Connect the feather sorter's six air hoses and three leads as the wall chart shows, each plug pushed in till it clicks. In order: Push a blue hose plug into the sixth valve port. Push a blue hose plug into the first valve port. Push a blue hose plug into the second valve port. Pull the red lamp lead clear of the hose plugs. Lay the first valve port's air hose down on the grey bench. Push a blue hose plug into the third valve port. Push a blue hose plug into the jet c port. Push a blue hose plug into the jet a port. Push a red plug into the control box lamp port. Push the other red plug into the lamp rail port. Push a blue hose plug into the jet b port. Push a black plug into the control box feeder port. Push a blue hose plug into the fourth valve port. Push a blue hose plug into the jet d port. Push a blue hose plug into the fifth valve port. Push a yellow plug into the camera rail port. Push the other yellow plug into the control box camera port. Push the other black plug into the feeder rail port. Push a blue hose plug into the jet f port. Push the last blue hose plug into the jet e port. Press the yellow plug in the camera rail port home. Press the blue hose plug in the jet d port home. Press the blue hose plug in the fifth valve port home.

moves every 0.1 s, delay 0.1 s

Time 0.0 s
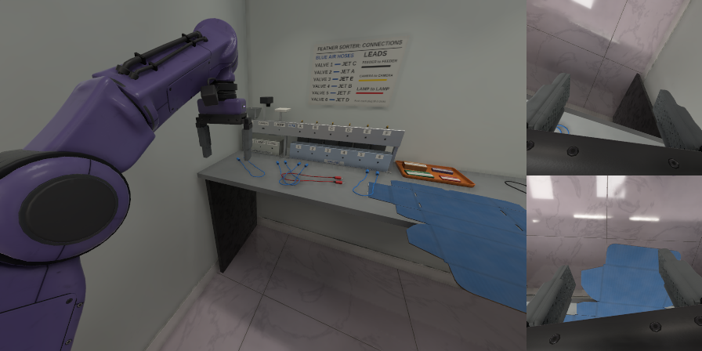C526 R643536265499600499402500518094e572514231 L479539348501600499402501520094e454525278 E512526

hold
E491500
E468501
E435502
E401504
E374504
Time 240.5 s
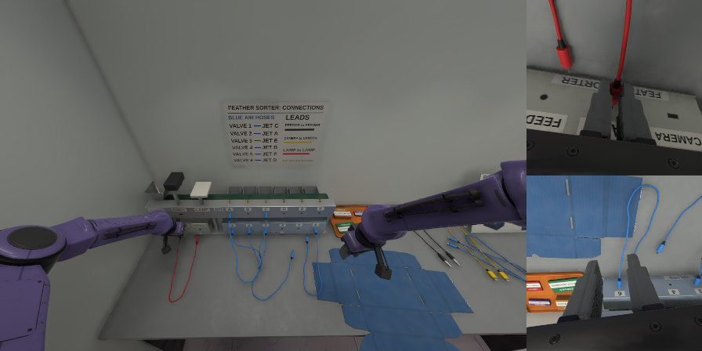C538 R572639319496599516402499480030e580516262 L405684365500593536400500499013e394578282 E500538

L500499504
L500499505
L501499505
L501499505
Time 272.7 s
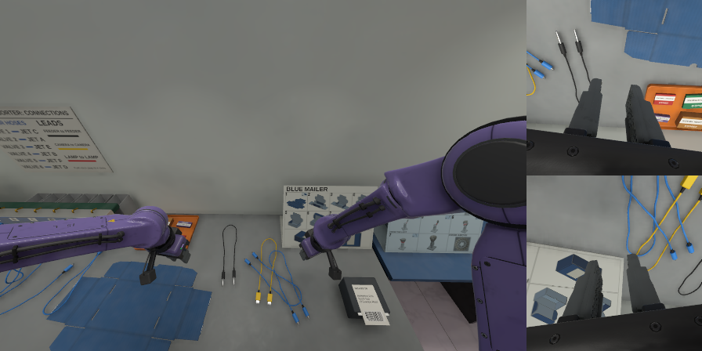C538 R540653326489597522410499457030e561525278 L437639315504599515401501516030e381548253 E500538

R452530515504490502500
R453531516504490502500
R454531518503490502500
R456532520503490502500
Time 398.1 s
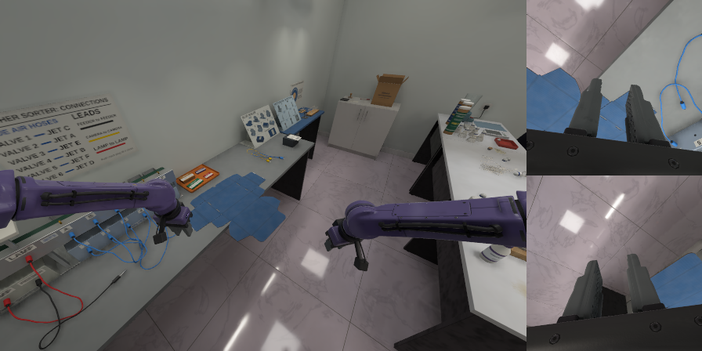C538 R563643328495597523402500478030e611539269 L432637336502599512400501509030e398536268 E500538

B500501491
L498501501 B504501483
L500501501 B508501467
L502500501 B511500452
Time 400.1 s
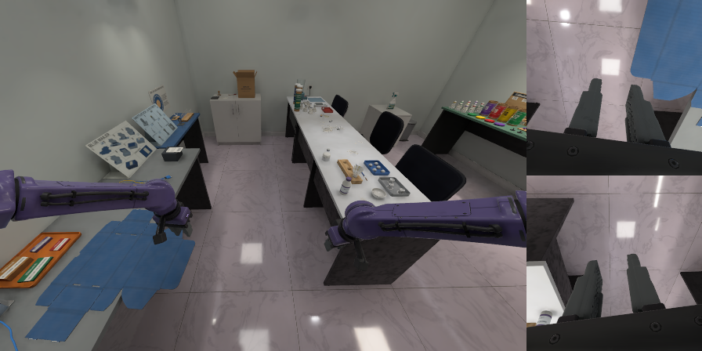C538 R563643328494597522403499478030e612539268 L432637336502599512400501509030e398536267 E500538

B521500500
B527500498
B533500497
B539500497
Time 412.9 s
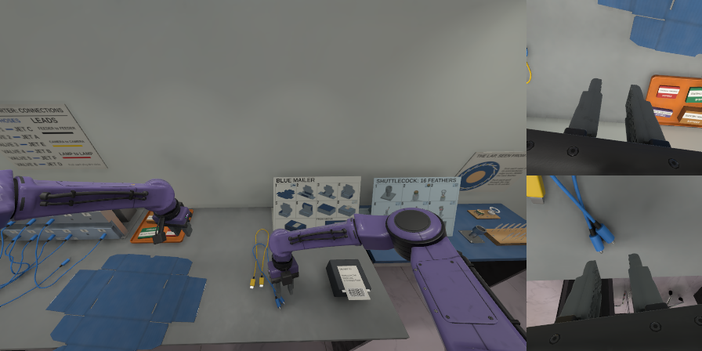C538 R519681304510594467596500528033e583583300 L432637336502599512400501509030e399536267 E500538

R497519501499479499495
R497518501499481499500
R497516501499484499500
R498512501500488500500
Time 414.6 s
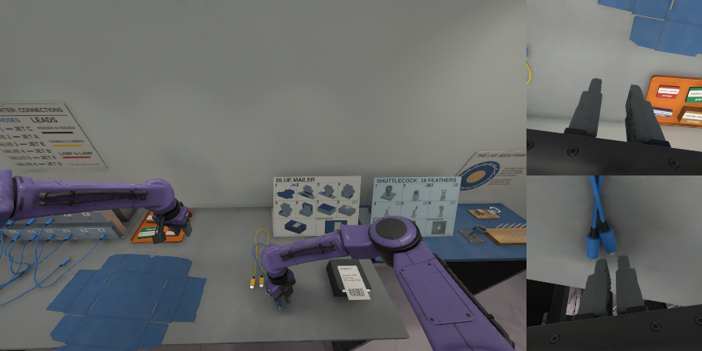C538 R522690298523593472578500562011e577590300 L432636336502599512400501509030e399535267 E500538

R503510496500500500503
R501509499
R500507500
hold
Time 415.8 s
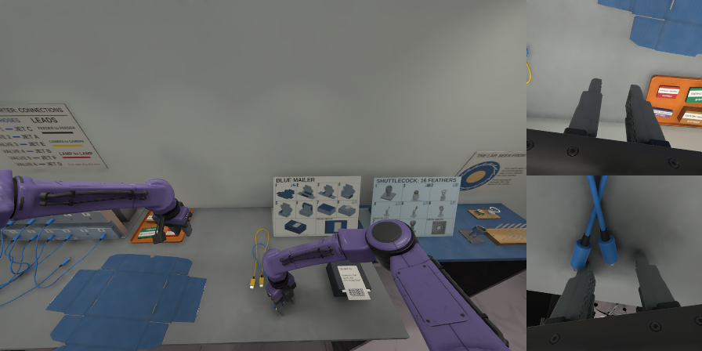C538 R522695297523593471578500562046e575593300 L432636336502599512400501509030e399536267 E500538

R498500503
hold
hold
hold
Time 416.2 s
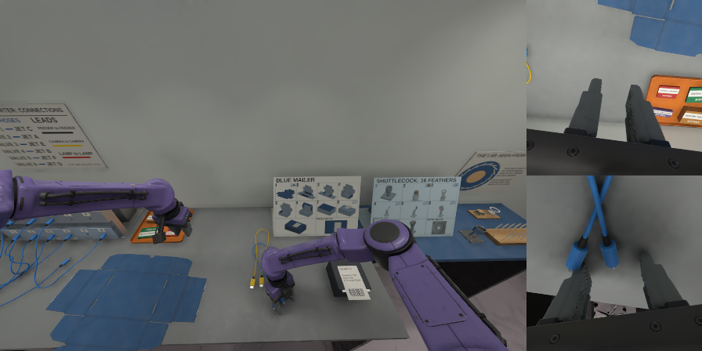C538 R522695298523593471578500562055e575593300 L432636336502599512400501509030e399536267 E500538

R499499502500500500487
R498499503500501500472
R497499505
R496500507501501500494
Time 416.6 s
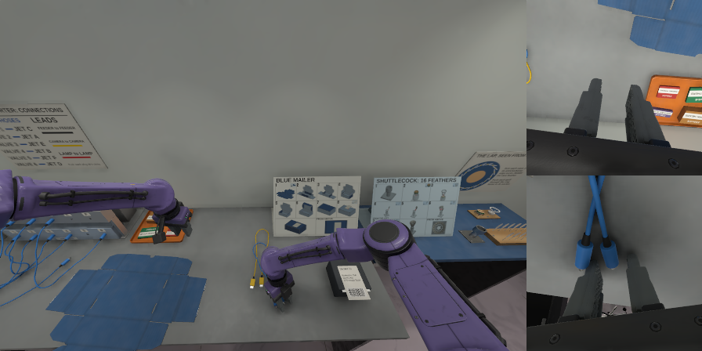C538 R521695299523593471578500562027e574593300 L432636336502599512400501509030e399536267 E500538

R495500508
R494500508
R494500507
R495500506
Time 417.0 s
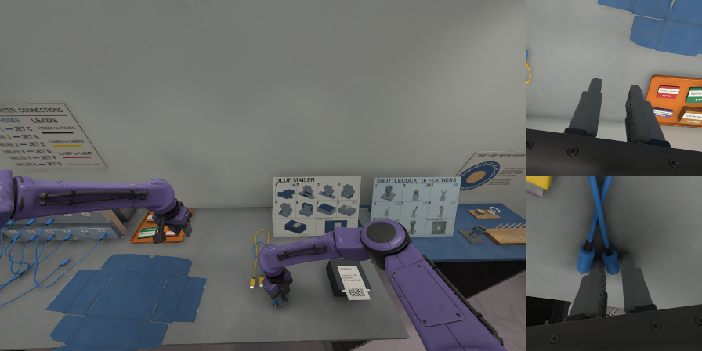C538 R519695301523593472579499561021e572593300 L432636336502599512400501509030e399536267 E500538

R496501505
R498501504500500500503
R499501502500500500503
R500500501500501500495
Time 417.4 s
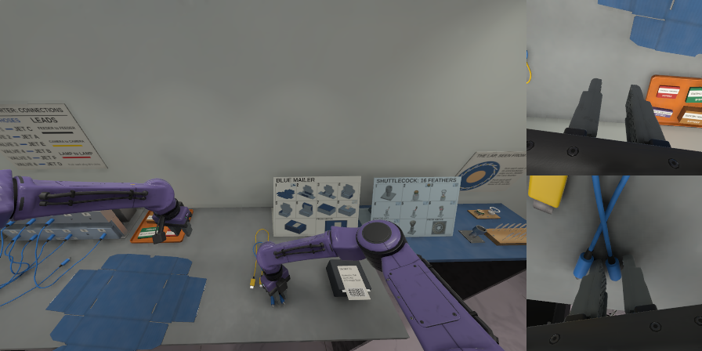C538 R518695303523593472579499561024e570594300 L432636336502599512400501509030e399536267 E500538

hold
R500500500500500500481
hold
hold
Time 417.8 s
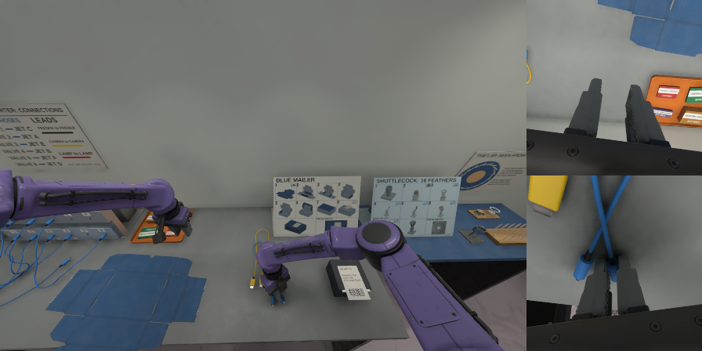C538 R518695304523593471579499561013e570594300 L432636336502599512400501509030e399536267 E500538

hold
hold
hold
R501495501500502501500 L501501500500503500500
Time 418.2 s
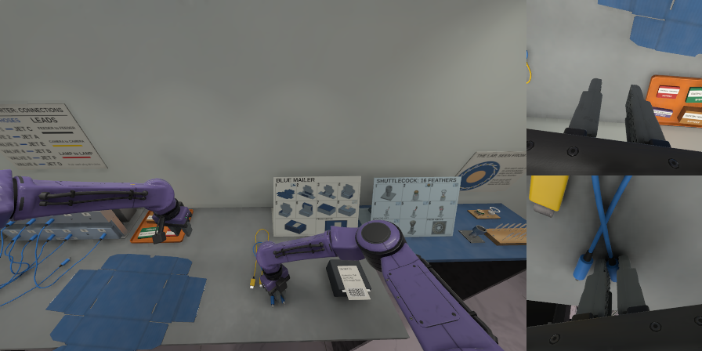C538 R518695304523593472579499561013e570594300 L432636336502599512400501509030e399536267 E500538

R501489503501504501500e509495500 L502502499501507500500
R501481507501506501500 L503504498502512499500
R501476508502508501500 L504506498502516499500
R502471510502510502500 L505508497502519499500
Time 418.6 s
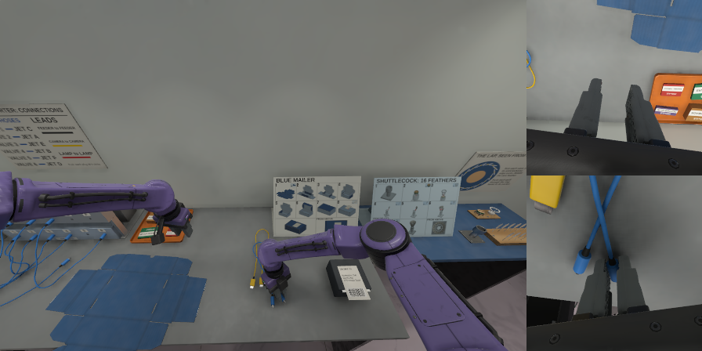C538 R518692305521594472582500558013e573592300 L432637336503599512401501517030e397536267 E500538

R503468511502512502500 L506509497503521499500
R504468512502514501500 L508510497503522499500
R504470511502515501500e516481498 L509510497503522499500
R505474509502515501500 L509510496502522499500
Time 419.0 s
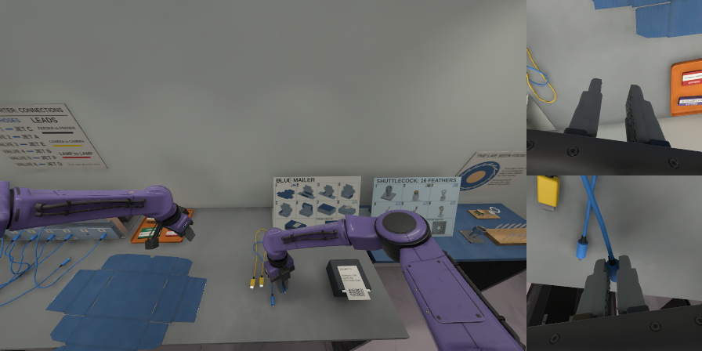C538 R519681309514595472589500545013e579584300 L435641335508599514409501541030e394541266 E500538

R506477510502515501500 L510510496502522498500
R507479510502515500500 L511509496502522498500
R508481510502515500500 L512509497502522498500
R510483509501515500500 L512510497502523499500e492516504
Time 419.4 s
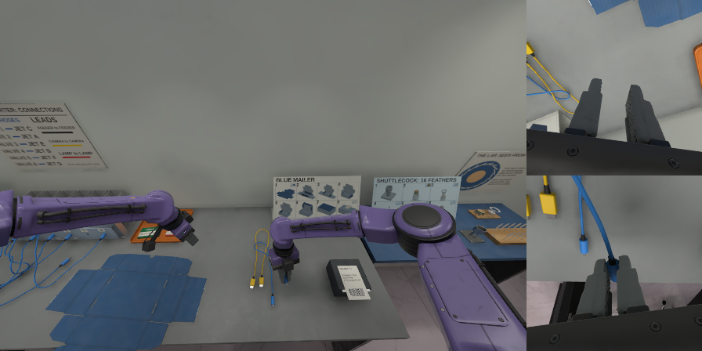C538 R521672313508596473596500528013e584577299 L438644333513598514424501565030e390545267 E500538

R511484509501515500500e516490494 L512510496502523498500
R511484509501514500500 L512511495501522498500
R511485509502515500500 L512511495501522498500
R511486508502515500500 L513511495501522499500
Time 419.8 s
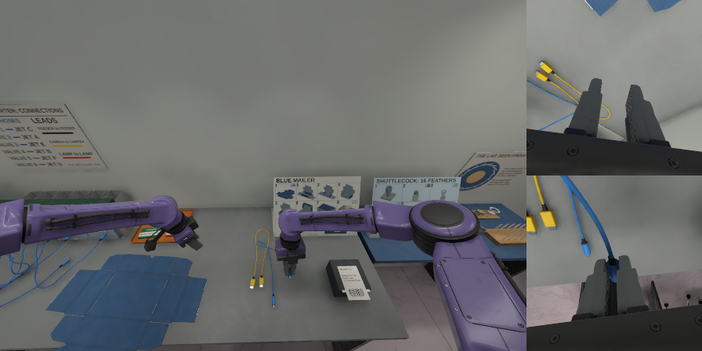C538 R524666317503596473600500509013e590574297 L443648332519598511446501584030e388552268 E500538

R511487508501515500500 L514511494501523498500
R510488507501515500500 L515511494501523498500
R510488507501515500500 L514511494501522498500
R509489506501515500500 L515511494501522499500
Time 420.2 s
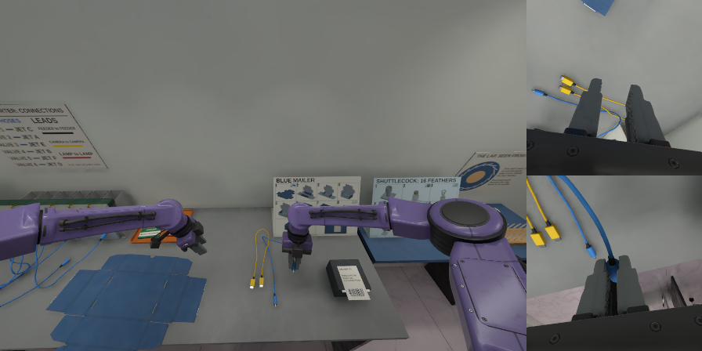C538 R528661320497597475599500490013e595570295 L448652330523597506472501596030e388556271 E500538

R508490505501515500500 L516511493500522498500
R507491504501515499500e510496494 L519511493500522498500e506514512
R507491505501515499500 L521511494500522498500
R506492505500514500500 L523512494500523499500
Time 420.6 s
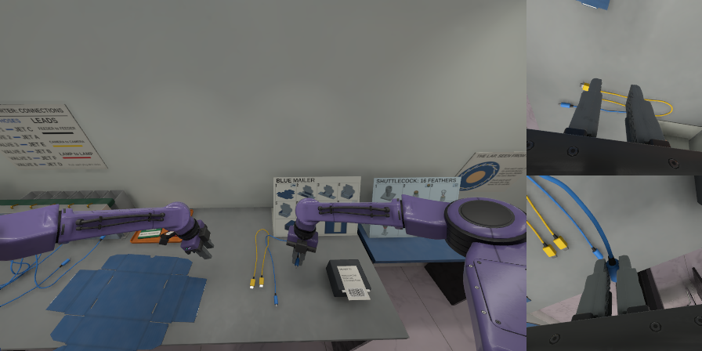C538 R531657322493597478596500471013e599567292 L453657328526597499500501600030e390560275 E500538

R505492505500514500500 L523512493500523499500
R505492505501515500500 L524511492500522499500
R505492505501515499500 L525511492500522498500
R505493504501515499500 L525511493499522498500
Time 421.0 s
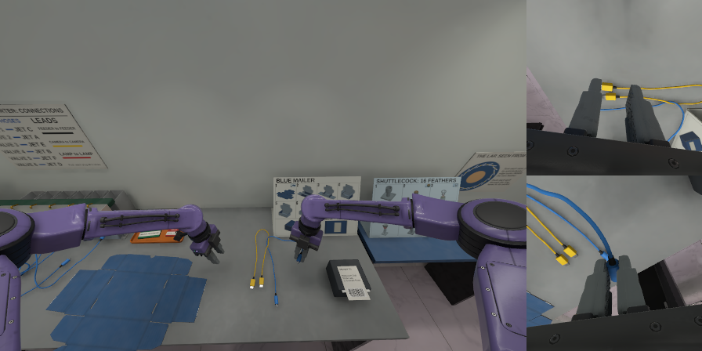C538 R533654324489597480588500453013e602565290 L462661325526596491529501596030e395564281 E500538

R504493504501515500500 L526511493499522498500
R505493504501515500500 L525512493499522499500
R505493504501515499500 L524514493499522499500e520516515
R505493503500515499500 L523514493499522499500
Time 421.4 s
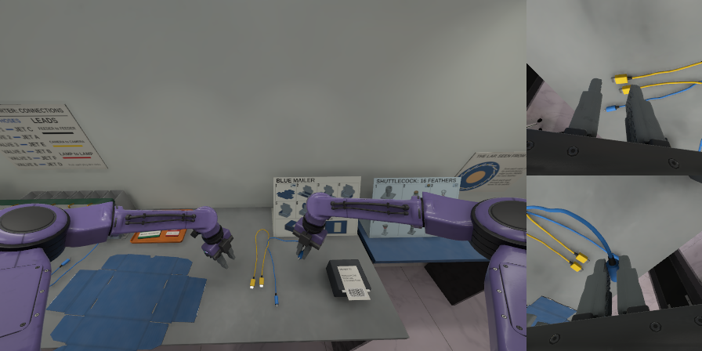C538 R535652326486598484578500437013e604562288 L471665323524596483555501584030e402569287 E500538

R504493503500515499500 L522514494499522499500
R504494503500515499500 L521513495500522499500
R504494503501515499500e505496494 L521513496500523498500
R504495503501515499500 L519514496499523498500
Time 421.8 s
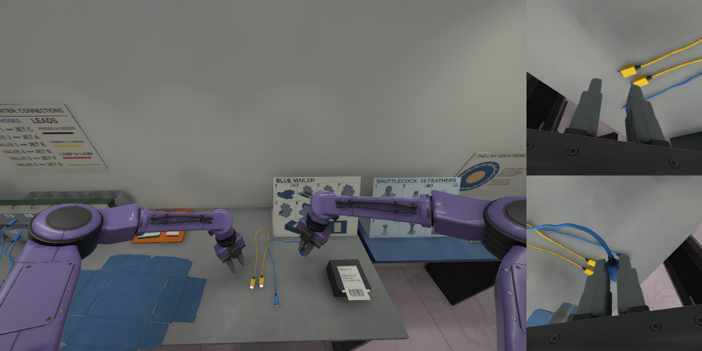C538 R537650328485598487564500423013e606560286 L479670321519595475576502565030e410575293 E500538

R504495502501515499500 L517514497499522499500
R504495503500515499500 L514515497499522499500
R503495502500515499500 L512515498500522499504
R502496502500515499500 L510516498499522499500
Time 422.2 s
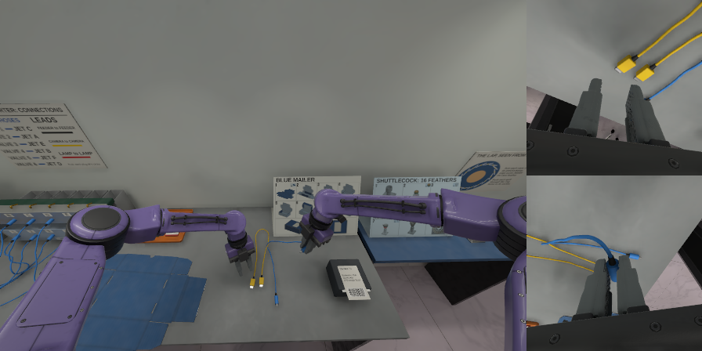C538 R539647329484598491548500413013e607557284 L485675319513594469592501540030e419580297 E500538

R502496502501515499500 L509517499499522500500
R502497502501515499500 L508519498499522500500
R502497502500515499500 L507518499499522500500e522520501
R502498500500513499500e501496498 L506517500499519500500
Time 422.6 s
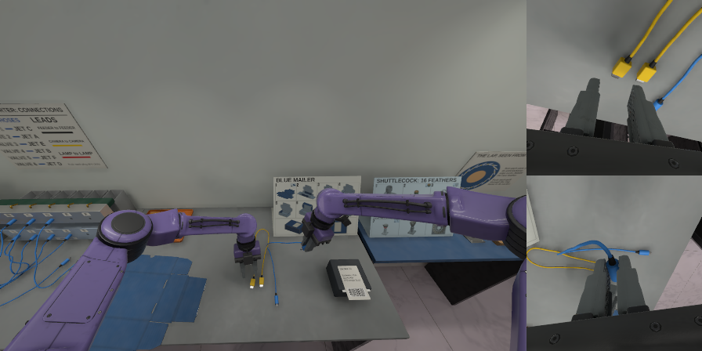C538 R540646330483598495531500405013e607555283 L489681319504594465599501513034e428586298 E500538

R501498500500511499500 L504515500499516500503
R501499499500509499500 L503512500500513500500
R500500500500506500500 L502508500500510500495
R500500500500504500500
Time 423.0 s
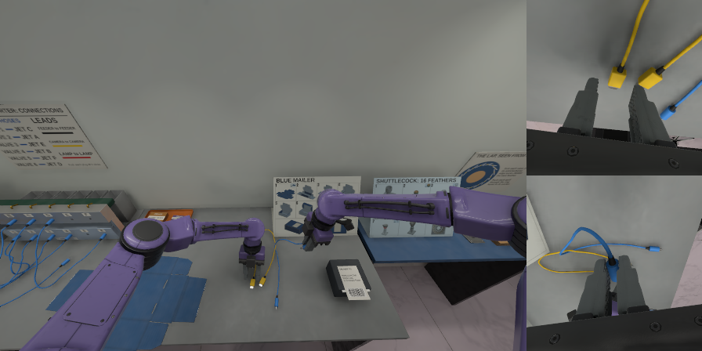C538 R540646330484599497516500401013e607553282 L490687319496593464600500491037e435593298 E500538

hold
hold
L500500500
hold
hold
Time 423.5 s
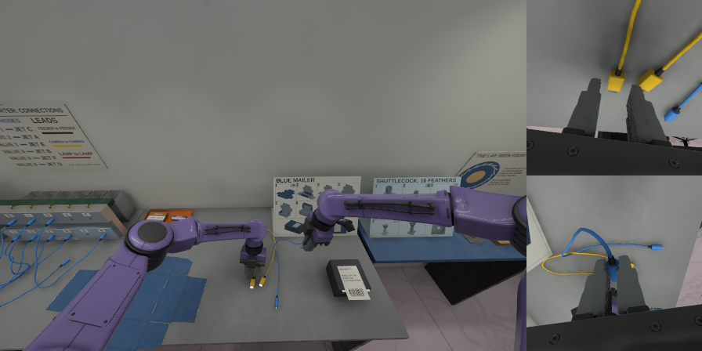C538 R540646330483599498513500401013e607553282 L491689319495593464599501486032e436594298 E500538

hold
L500503499500500500495
L499505498
L499509497500501500500
L499510497
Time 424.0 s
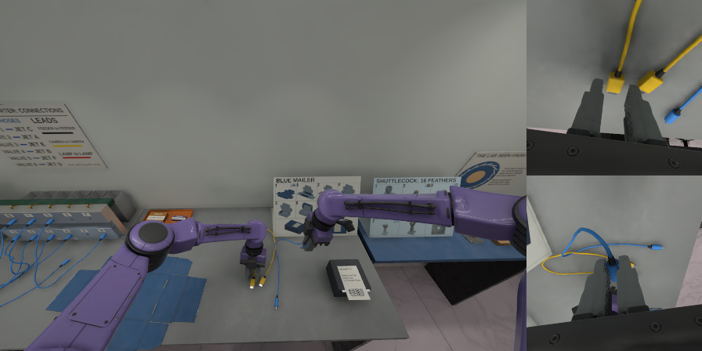C538 R540646330483599498513500401013e607553282 L491690319494593464599500486027e436594298 E500538

L500511497500502500500
L501511497
L501509497
L501507498
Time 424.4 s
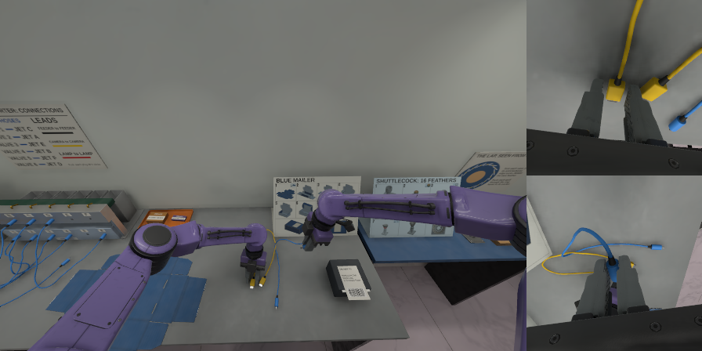C538 R540646330483599498513500401013e607553282 L491694318494593464599501484027e437597298 E500538

hold
hold
L500501499500501500474
hold
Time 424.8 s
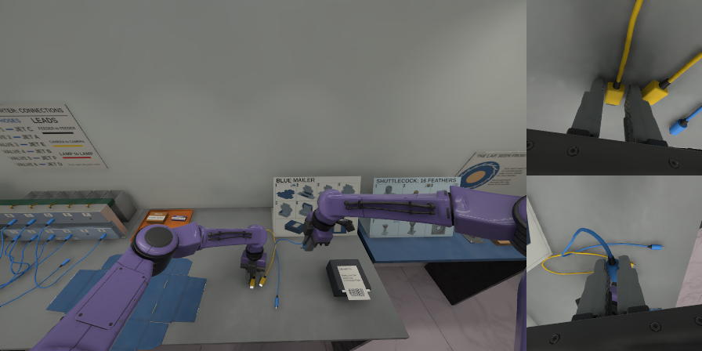C538 R541646330483599498513500401013e607553282 L491695318494593464599500484027e438597298 E500538

hold
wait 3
R499498500500501500500 L499494502501498500500
R497495501500503500500 L498486505501495499500
R496491501500505499500 L496473509502491499500
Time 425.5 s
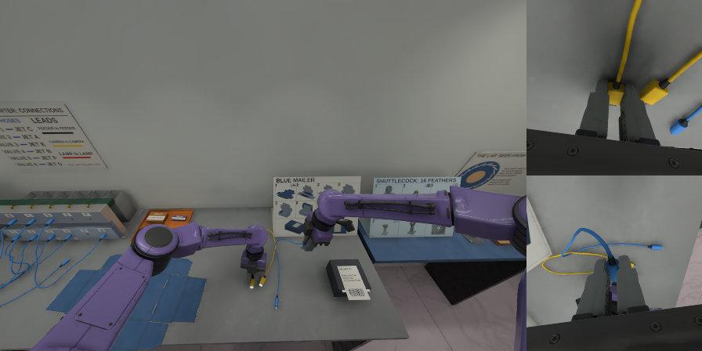C538 R540646330483599498512500401013e607553282 L491695318494593464599501484017e438597298 E500538

R495488501500507499500 L494465511501488499500
R495485501500508499500 L492457514502485500500e477473502
R494483501500509499500 L490454516502483500500
R494482501500509499500 L490452518502481500500
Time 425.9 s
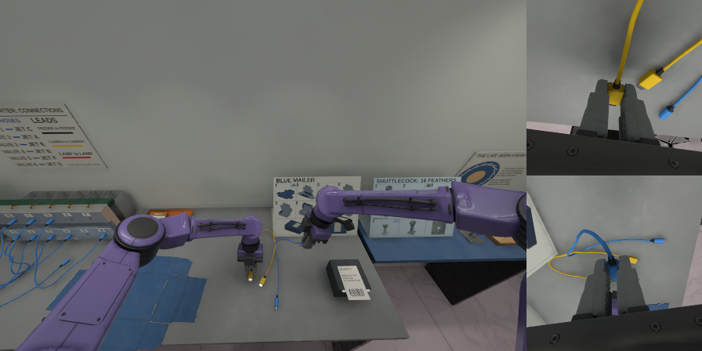C538 R539642331484599499504500400013e606550282 L489683321499594466600500498017e431589299 E500538

R494482501500510499500 L489454520502479501500
R495482501499510499500 L489456521502478501500
R496481502499510499500 L488459521502478501500
R496481502500509499500 L488462520502478501500e483478494
